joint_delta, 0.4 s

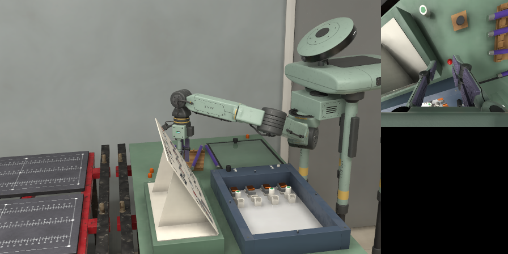R joints -38 115 84 86 70 98 -8, 766 -67 943, 5 6 -100, -67 -73 -8, 36. Torso joints 556. Base. Camera 1448 1579 1675, -38 -87 -32, -91 41 -2

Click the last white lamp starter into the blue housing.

R712465620176559514416500 B500500500
